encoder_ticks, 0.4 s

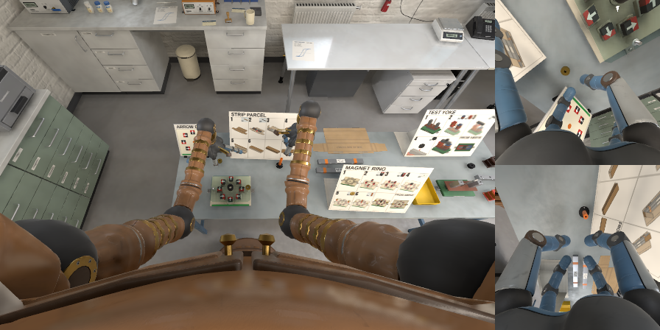R joints -41 18 51 96 -14 -107 32, 626 -237 236, 0 0 -100, 71 -71 0, 46, tips 0 -32 179, 32 0 179, 0 33 179, -32 0 179. L joints -3 13 -4 79 1 -92 19, 639 181 123, 1 0 -100, -98 -20 -1, 20, tips 0 20 179, 146 0 158, 0 -19 179, -146 0 158. Torso joints 742. Base. Head 0 63. Camera 100 0 1106, 45 0 -89, 0 -100 0
1576,2250,2633,3139,1888,836,2415,46,0,-32,179,32,0,179,0,33,179,-32,0,179,2015,2198,1999,2948,2056,1004,2261,20,0,20,179,146,0,158,0,-19,179,-146,0,158,742,0,0,2048,2047,2765

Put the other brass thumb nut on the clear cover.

1576,2250,2633,3138,1888,836,2415,46,0,-32,178,32,0,179,0,32,178,-32,0,179,2015,2199,1998,2947,2056,1003,2261,180,0,102,182,112,0,178,0,-103,182,-114,0,178,742,0,0,2048,2047,2765
